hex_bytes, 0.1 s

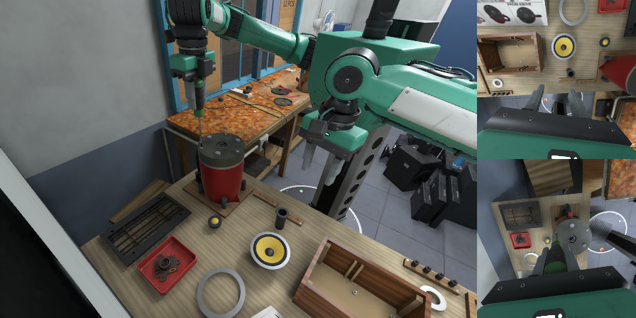R -102 233 547, 0 100 1, 54 0 84, 29. L 186 305 360, 0 100 0, -63 0 78, 50. Base. Camera 602, 2 61 79, 100 -4 0

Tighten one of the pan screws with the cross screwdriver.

80080080080080057EFFF8008008008008008008B4800800800
